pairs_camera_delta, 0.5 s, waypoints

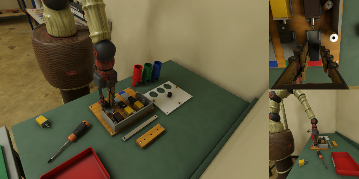R -137 65 734, -9 76 64, -76 37 -54, 28. Base. Camera 581, 9 -76 -64

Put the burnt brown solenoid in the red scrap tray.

position x=+2 y=-10 z=-10 grip=+3 | base forward=+0 left=+0 turn_left=+0.0
